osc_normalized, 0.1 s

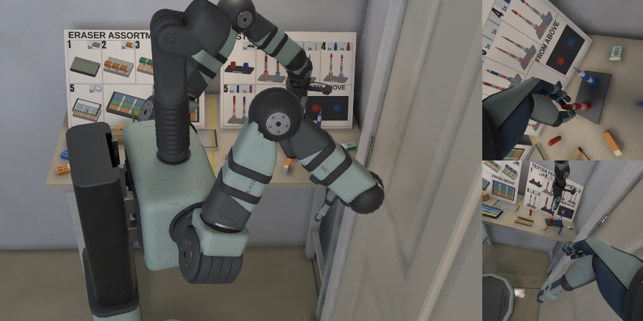R 373 -75 230, -34 24 -91, 65 76 -4, 81, tips 13 -10 103, 18 89 104, 3 89 105, -11 90 102. L 491 365 124, -12 -25 -96, -43 -86 27, 14, tips 13 -26 104, 20 -53 106, 5 -53 105, -8 -34 55. Base. Camera -111 -895 1158, 25 71 -66, 96 -29 4

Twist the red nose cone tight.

[0.000, 0.000, 0.000, 0.000, 0.000, 0.000, -1.00, 0.000, 0.000, 0.000, 0.000, 0.000, 0.000, 0.000, 0.000, 0.000, 0.000, 0.000, 0.000, -0.003, -0.002, 0.000, 0.000, 0.001, -0.021, 0.79, 0.000, -0.010, 0.003, 0.000, 0.019, 0.000, 0.000, 0.012, 0.003, 0.000, 0.000, 0.000, 0.000, 0.000, 0.000]
